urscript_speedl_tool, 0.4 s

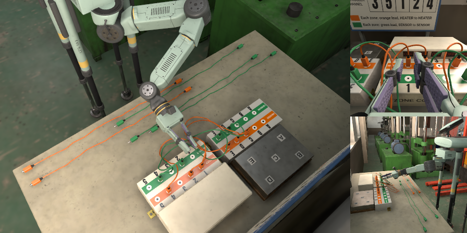R 59 890 417, 59 21 -78, -80 0 -60, 21. Base. Camera 1009, 1 86 52, 100 -1 0

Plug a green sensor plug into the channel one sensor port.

speedl(in_tool([0.007, -0.002, -0.055, 0.17, -0.29, -0.26]), a=5)
rq_move(210)
set_base([0.000, 0.000, 0.000])
